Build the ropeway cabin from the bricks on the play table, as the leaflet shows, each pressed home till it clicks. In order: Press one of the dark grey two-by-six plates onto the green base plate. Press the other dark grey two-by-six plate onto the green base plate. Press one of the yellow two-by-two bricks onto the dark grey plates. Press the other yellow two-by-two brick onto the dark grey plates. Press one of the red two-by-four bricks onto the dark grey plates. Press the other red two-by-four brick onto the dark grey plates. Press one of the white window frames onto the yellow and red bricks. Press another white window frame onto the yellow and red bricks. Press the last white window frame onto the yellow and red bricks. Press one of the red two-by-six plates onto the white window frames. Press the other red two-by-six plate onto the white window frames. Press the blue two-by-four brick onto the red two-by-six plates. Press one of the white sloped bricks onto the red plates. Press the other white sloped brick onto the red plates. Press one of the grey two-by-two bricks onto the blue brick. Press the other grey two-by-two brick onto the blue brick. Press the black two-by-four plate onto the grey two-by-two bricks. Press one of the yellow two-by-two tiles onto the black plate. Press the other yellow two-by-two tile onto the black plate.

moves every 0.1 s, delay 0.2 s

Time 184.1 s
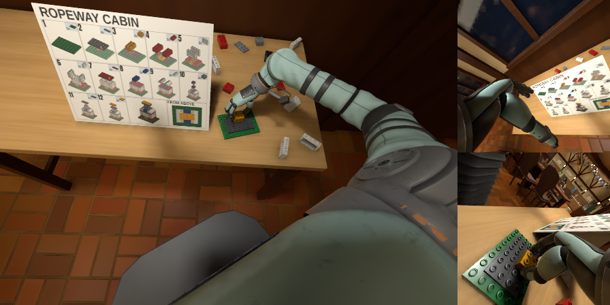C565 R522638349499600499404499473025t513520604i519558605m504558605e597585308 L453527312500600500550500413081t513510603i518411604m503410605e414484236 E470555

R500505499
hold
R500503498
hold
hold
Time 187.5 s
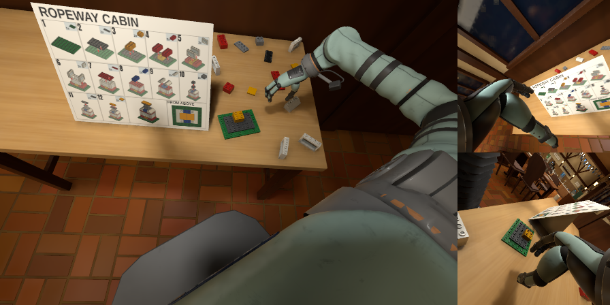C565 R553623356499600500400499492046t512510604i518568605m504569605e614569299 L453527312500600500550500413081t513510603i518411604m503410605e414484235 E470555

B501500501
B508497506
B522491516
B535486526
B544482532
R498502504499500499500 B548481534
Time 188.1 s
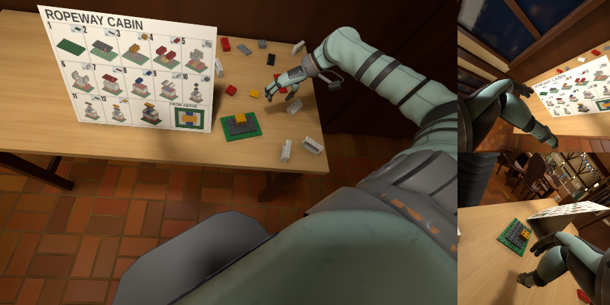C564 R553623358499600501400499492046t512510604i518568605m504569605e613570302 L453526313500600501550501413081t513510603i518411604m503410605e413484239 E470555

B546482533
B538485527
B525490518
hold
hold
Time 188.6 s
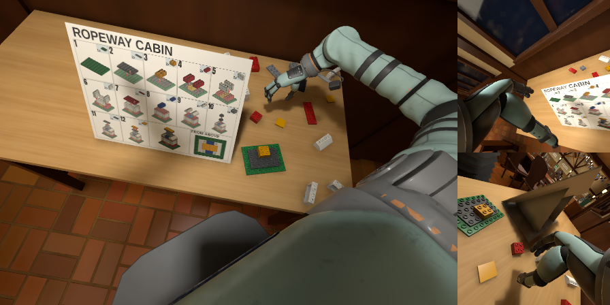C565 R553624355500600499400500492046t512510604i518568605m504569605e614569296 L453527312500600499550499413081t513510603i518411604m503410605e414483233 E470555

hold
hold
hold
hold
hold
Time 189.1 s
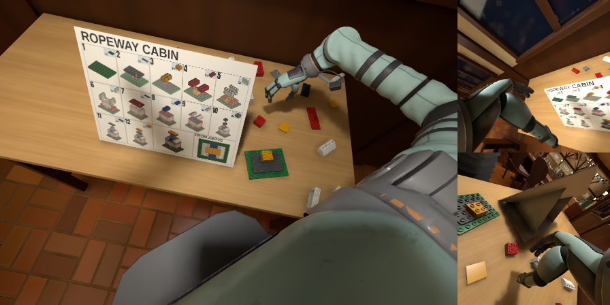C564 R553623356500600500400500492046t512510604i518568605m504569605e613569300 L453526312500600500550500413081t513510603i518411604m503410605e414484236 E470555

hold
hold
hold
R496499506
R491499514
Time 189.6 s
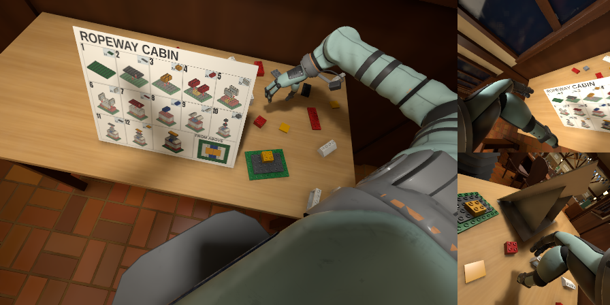C565 R553623356500600500400500492046t512510604i518568605m504569605e614569299 L453527312500600500550500413081t513510603i518411604m503410605e414484235 E470555

R486499525
R482498534
R478498539501501500500
R475498541
R471499537
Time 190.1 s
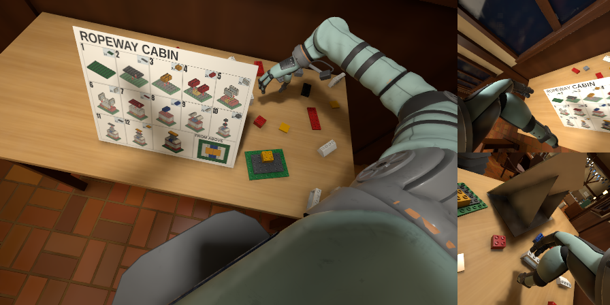C565 R547624367500600499400500492046t512510604i518568605m504569605e605573308 L453527312500600500550500413081t513510603i518411604m503410605e414484235 E470555

R466500531
R460501525
R456502519
R459506514
R466510511
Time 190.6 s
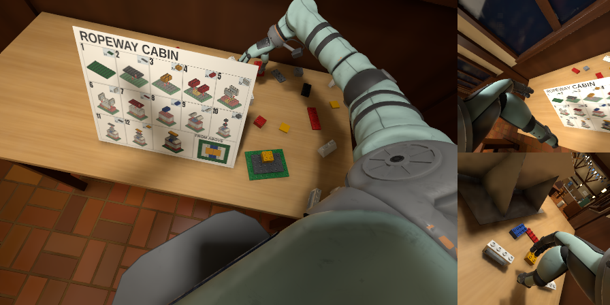C565 R530625386499600499400499492046t512510604i518568605m504569605e580576323 L453527312500600500550500413081t513510603i518411604m503410605e414484235 E470555

R478515506
R488518502
R494515500
R498509499
R499503498
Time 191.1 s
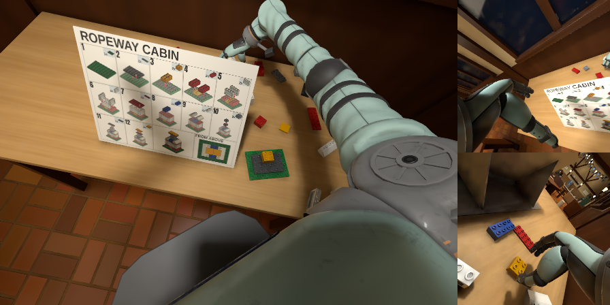C565 R515633392500600499400500493046t512510604i518568605m504569605e561577328 L453527312500600500550500413081t513510603i518411604m503410605e415484235 E470555

hold
hold
hold
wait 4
R501502497
R501507497
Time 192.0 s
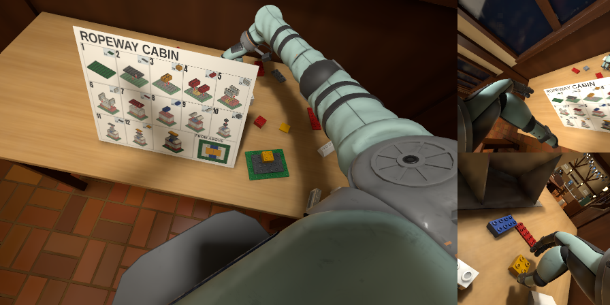C565 R515636392500600500400500493046t512510604i518568605m504569605e559578328 L453527312500600500550500413081t513510603i518411604m503410605e414484235 E470555

R500509498
R500509499
R500506498
R501503497
R501500498
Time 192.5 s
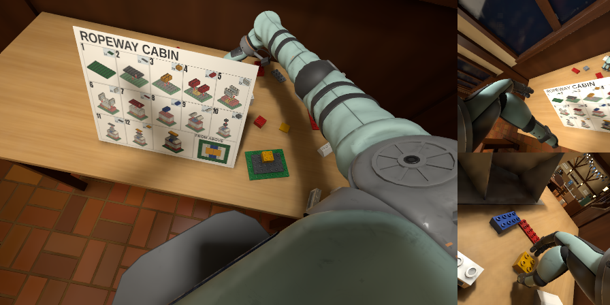C565 R515640392500600500400500493046t512510604i518568605m504569605e556578328 L453527312500600500550500413081t513510603i518411604m503410605e414484235 E470555

hold
hold
hold
hold
Rt500503500i500497500m500497500
Rt500505500i500495500m500495500
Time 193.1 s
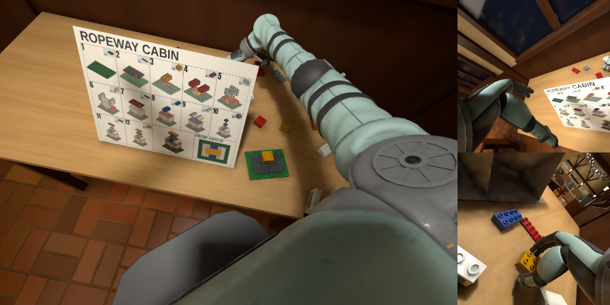C565 R515642392500600500400500493046t512510604i518568605m504569605e554578328 L453527312500600500550500413081t513510603i518411604m503410605e414484235 E470555

Ri500495500
Rt500505500i500495500m500495500
Rt500504500i500495500m500495500
Rt500504500i500495500m500495500
Rt500504500i500494500m500495500
Rt500504500i500494500m500495500
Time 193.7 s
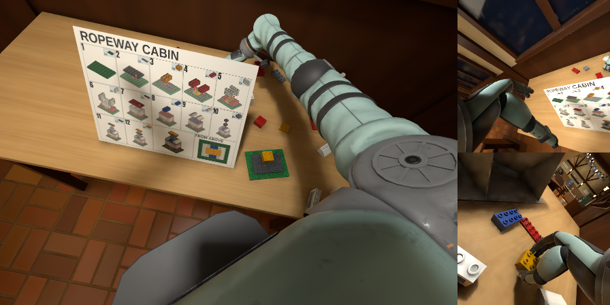C565 R515642392500600500400500493034t513516605i518562605m504562605e554578328 L453527312500600500550500413081t513510603i518411604m503410605e414484235 E470555

Rt500499500i500499500m500497500
Rt501514497i500492498m500496499
Rt503528491i499484494m500493497
Rt504537485i499477491m500489495
hold
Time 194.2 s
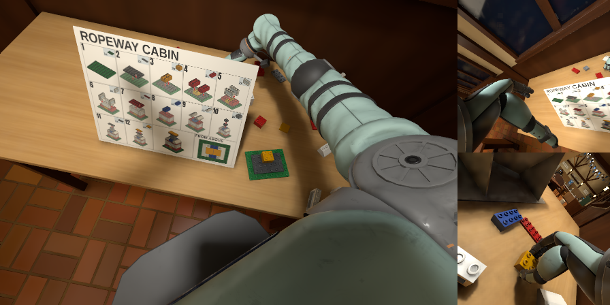C565 R515642392500600500400500493028t513518605i518557606m504558606e554578328 L453527312500600500550500413081t513510603i518411604m503410605e414484235 E470555

Rt504535485i499476491m500487495
hold
hold
hold
R500490497
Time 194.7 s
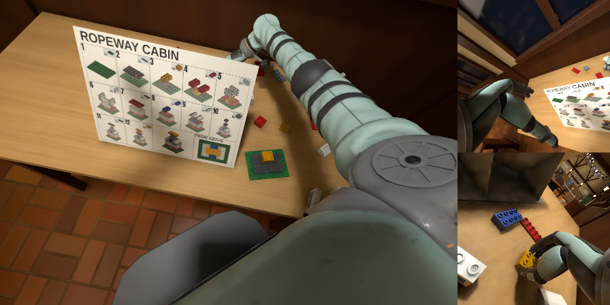C565 R515642392500600500400500493025t512519604i520557605m504558605e554578328 L453527312500600500550500413081t513510603i518411604m503410605e414484235 E470555

R500482497
R503471496
R507463494
R517468490t506536484i497477490
R528477487
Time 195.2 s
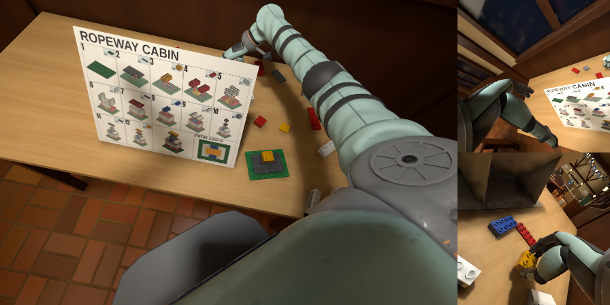C565 R516633391500600500400500493025t512519604i520556605m504558605e561578327 L453527312500600500550500413081t513510603i518411604m503410605e414484235 E470555

R538486484
R544492481499500500500e542496486
R547495481
R548496481
R545495478
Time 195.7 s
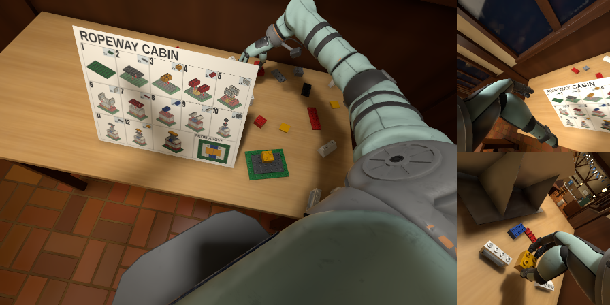C565 R534624384500600501400500493025t512519605i523555605m504558605e583576322 L453527312500600500550500413081t513510603i518411604m503410605e414484235 E470555

R540495473t508536484i494477490
R530495465
R522497458499499500500
R516499453
R511500451499499500500
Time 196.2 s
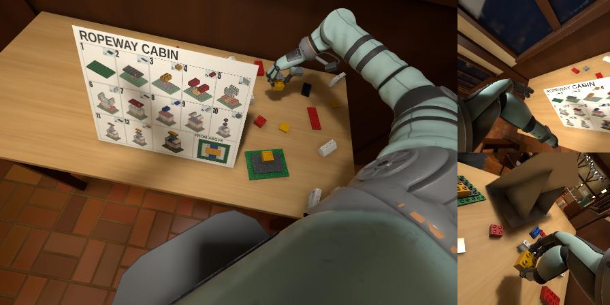C565 R555622369500600501400500493025t514519605i521556605m504557605e605572308 L453527312500600500550500413081t513510603i518411604m503410605e414484235 E470555

R509499450499498500500
R508499449
R504500449
R498500451499499501500
R491501452
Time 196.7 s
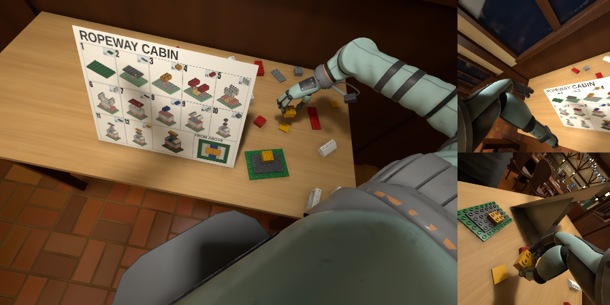C565 R560623342501600501400501491025t515519605i521556605m504557605e621564289 L453527312500600500550500413081t513510603i518411604m503410605e414484235 E470555

R485502453
R482502453499501500500
R481503453
R482503456499501501500
R483504461
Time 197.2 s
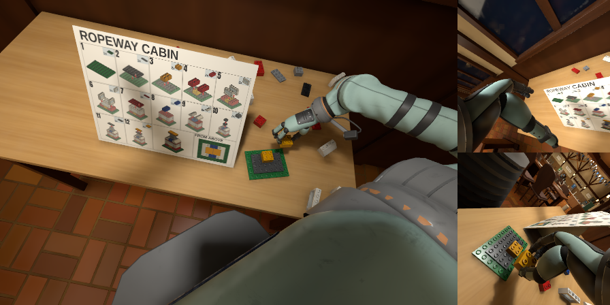C565 R553624317501600500400501491025t515519605i521556605m504557605e627562274 L453527312500600500550500413081t513510603i518411604m503410605e414484236 E470555

R486509473499500501500
R491514485
R494516493
R496516497t503536484i496476490m501489496
R497512499
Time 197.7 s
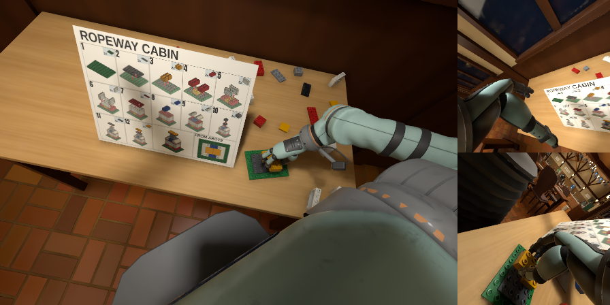C565 R546630302500600499400499492025t515519605i521556605m504557605e628566268 L453527312500600500550500413081t513510603i518411604m503410605e414484236 E470555

R498507500
Ri502477491m500491496
R500499499
Rt500536484
Ri499475490
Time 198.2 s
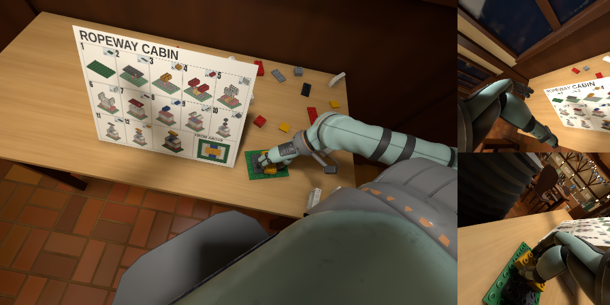C565 R545635302499600499400499492025t517519605i517557605m504556605e626571269 L453527312500600500550500413081t513510603i518411604m503410605e414484236 E470555

hold
hold
R500499499i503477491m500489496
R500499500
hold
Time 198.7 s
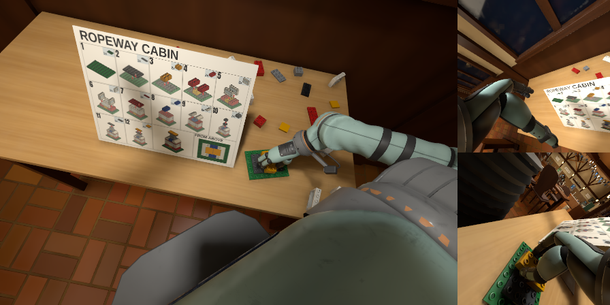C565 R545635302499600499400499492025t513520604i513557605m504557605e626571269 L453527312500600500550500413081t513510603i518411604m503410605e414484236 E470555

Ri500476490
hold
hold
R500499500500499500500
R501500501500497500500t502535484i504476491
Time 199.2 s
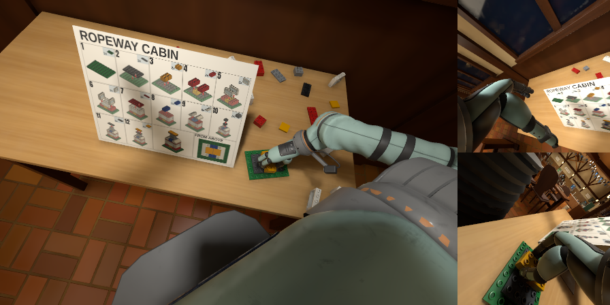C565 R545636302499600499400499492025t513520604i512557605m503556605e626571269 L453527312500600500550500413081t513510603i518411604m503410605e414484236 E470555

R501501502500496500500
R500500502500496501500
R500500501499496501500t501535485
R501500501499496500500
hold
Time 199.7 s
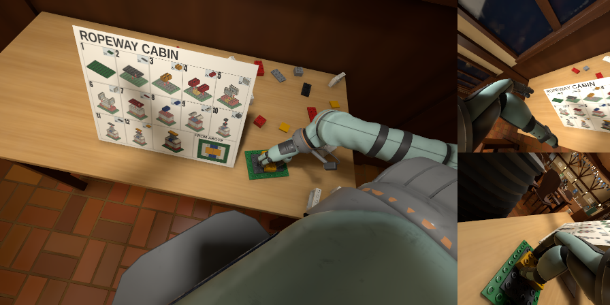C565 R545636303498600498401498486025t514520604i512557605m503556605e626571271 L453527312500600500550500413081t513510603i518411604m503410605e414484236 E470555

Rt500535485
R500499499
hold
R499499499501499500500t501533486i504477491m501490496
R499499499500497500500t500530489i504479493m501491497
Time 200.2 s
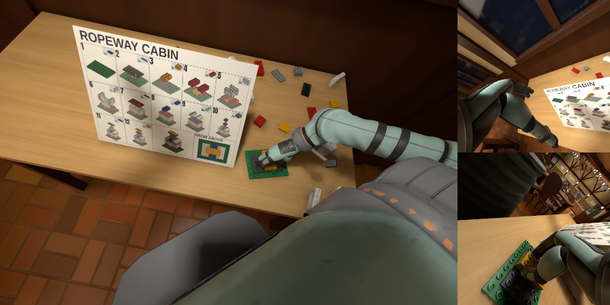C565 R546637304499600498402498483025t511520604i512557605m503557605e626571272 L453527312500600500550500413081t513510603i518411604m503410605e414484236 E470555

R500499499499496500500t500527490i504481494
R500499499500495499500t501525491i504482494m501492497
R499499498500495499500t503524492i502483494
Rt505523493i501485495
Rt506522494
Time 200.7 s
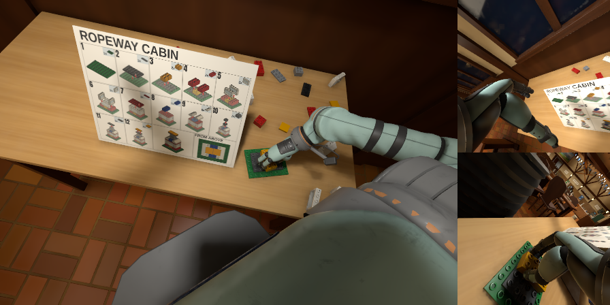C565 R545637304500600497403499476025t506520604i517557605m504559605e625571274 L453527312500600500550500413081t513510603i518411604m503410605e414484236 E470555

R500498499i500487496m500492498
Rt506522494
R500498499500501500500i499487496
R499498499500505500500e500504493
R499499499500509501500
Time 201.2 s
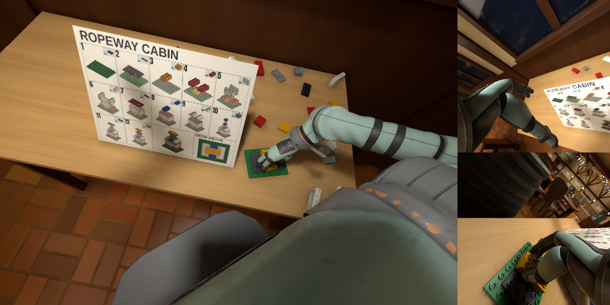C565 R545637304500600497403499475026t508519604i518556605m504558605e625571275 L453527312500600500550500413081t513510603i518411604m503410605e414484236 E470555

R500499499501510501500t506522494
R499498499501511501500
R499497500501511501500
R499498500500510501500
R499498499500507501500
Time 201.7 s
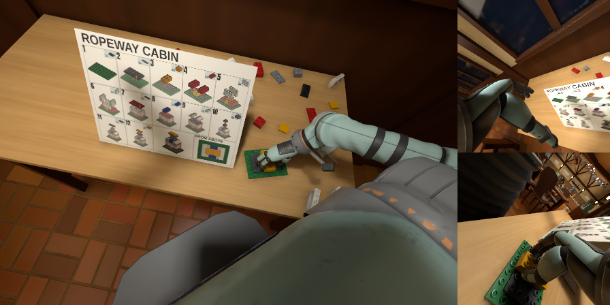C564 R545638305498600498400497492026t510519604i517557605m504558605e625573270 L453528313500600500550500413081t513510603i518411604m503410605e414484236 E470555

Rt504522494m500494498
hold
Rt505522494
R500499499500499499500
R500499500501496499500
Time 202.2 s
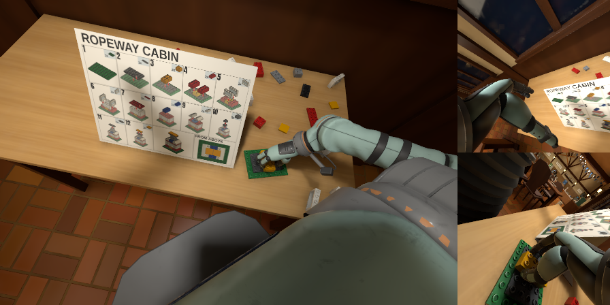C564 R545638305496600498400496501026t511519604i517557605m504557605e626574267 L453528313500600500550500413081t513510603i518411604m503410605e414484236 E470555

R500499501501493500500
R500498501501492500500
R500498500501492499500
R500499500501494499500
R500499500501496500500
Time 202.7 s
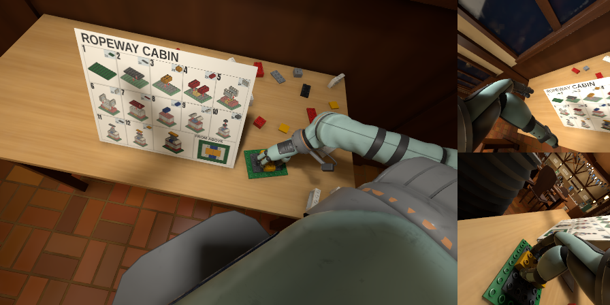C564 R545638305497600499401497490026t513519604i517557605m504557605e625573270 L453528313500600500550500413081t513510603i518411604m503410605e414484236 E470555

R500498499500498500500
hold
hold
R500499499
hold
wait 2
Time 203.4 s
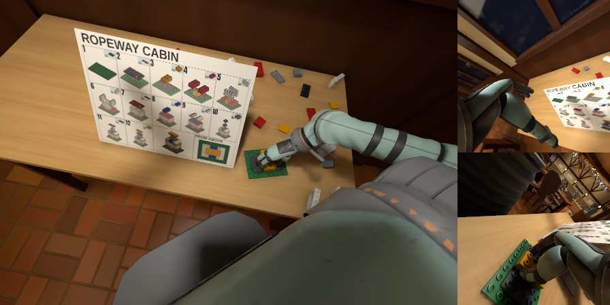C564 R545638306498600499401498485026t513519604i517557605m504557605e625573272 L453528313500600500550500413081t513510603i518411604m503410605e414484236 E470555

hold
R499498499501499500500
hold
R499498500500499500500
R499498500500499500500
R500499499t502522494
hold
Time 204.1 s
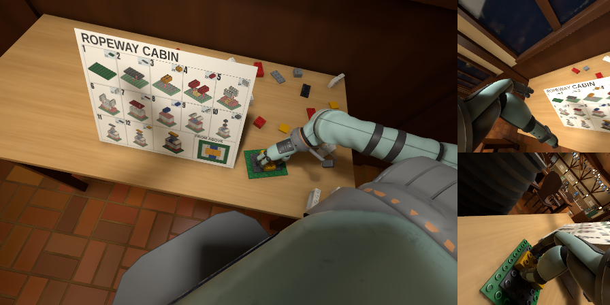C564 R544638306498600500401498483026t513519604i517557605m504557605e625573272 L453528313500600500550500413081t513510603i518411604m503410605e414484236 E470555

R500499499
R499500499
R499501499
R500501499
R500501499
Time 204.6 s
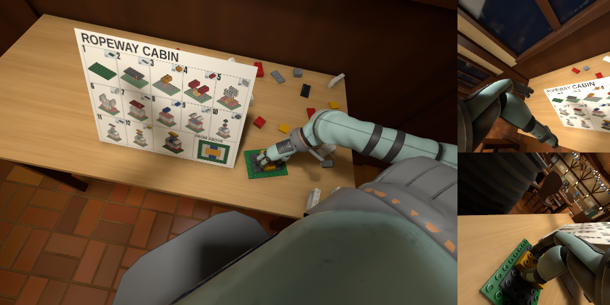C564 R544639306498600500401498483026t513519604i517557605m504557605e625573272 L453528313500600500550500413081t513510603i518411604m503410605e414484236 E470555

R500502499
R500503499
R500504499
R500504499
R499503499
hold
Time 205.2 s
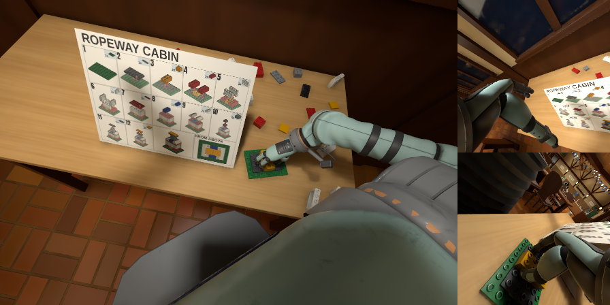C564 R544640306498600500401498483026t513519604i517557605m504557605e624574273 L453528313500600500550500413081t513510603i518411604m503410605e414484236 E470555

hold
Rt502525492i500485495m499493498
R500503499t502528490i500483494m499492497
hold
R500503499
R501504499
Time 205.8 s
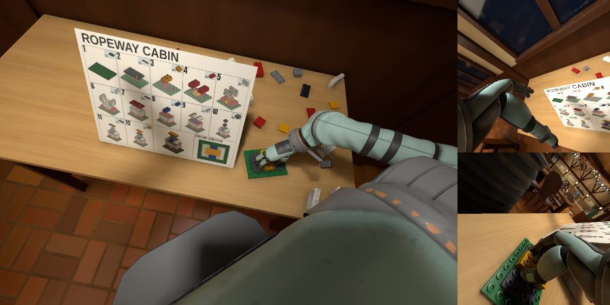C564 R544640306498600500401498483026t513519604i518557605m503557605e624574273 L453528313500600500550500413081t513510603i518411604m503410605e414484237 E470555

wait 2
R500503499t502521494i499487496m500494498
R500501499t500507499i500495499m500498500
Rt500499500i500501500m500501500
R501500499t500499500i500501500m500501500
Rt500499500i500502500m500502500
R500499498t500498500i500502500m500502500
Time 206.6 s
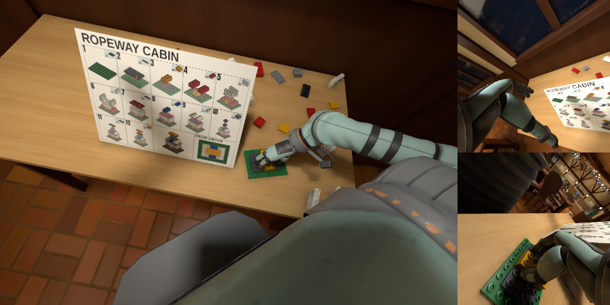C564 R544640306498600500401498483028t512517604i518558605m503558605e624574273 L453528313500600500550500413081t513510603i518411604m503410605e414484236 E470555

R500498498t500495500i500506500m500506500
R500496499t500491500i500509500m500509500
R499492499t500494500
R499491499t500497500
R500493499
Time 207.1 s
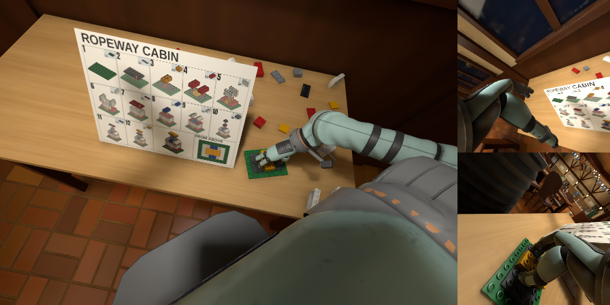C564 R544639306498600500401498483042t512511604i518566605m503566605e625574272 L453528313500600500550500413081t513510603i518411604m503410605e414484236 E470555

hold
hold
hold
R501494501t500496500i500505500m500505500
R503489503500501500500t500490500i500511500m500511500
R505485507500503500500t500485500i500513500m500515500
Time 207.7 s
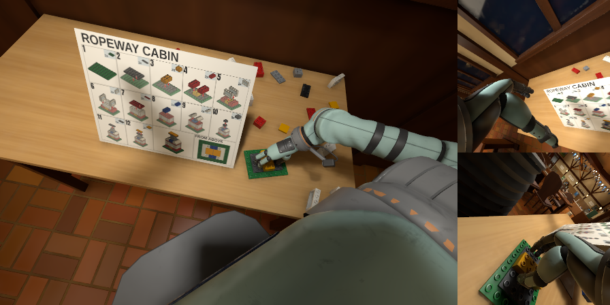C564 R544637306498600500401498483047t512509604i518568605m503568605e625572273 L453528313500600500550500413081t513510603i518411604m503410605e414484236 E470555

R508483512500506500500i500511500e503491499
R510485519500511500500i500507500
R512487526500515499500
R515490529500516499500
R516493530501517500500
